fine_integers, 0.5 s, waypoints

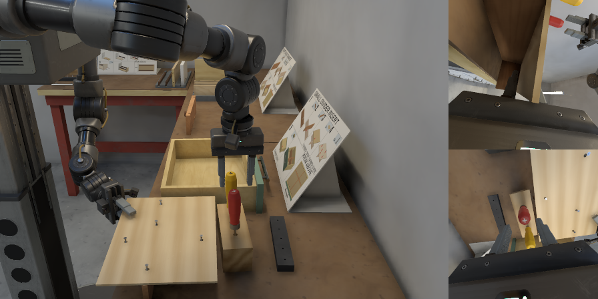R 545 -246 1043, 0 0 -100, -99 -11 0, 52. L 272 -172 887, 68 -73 0, 0 0 100, 22. Base. Camera 530 -995 1469, -1 91 -42, 100 2 0
54481,-24634,104278,23323,-20984,-39,5165,27185,-17232,88744,14898,5861,5850,2184,0,0,0

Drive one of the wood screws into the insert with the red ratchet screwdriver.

54248,-24617,94346,23728,-21339,-95,5165,27170,-17223,88751,14904,5852,5833,2184,-1,-5,-1
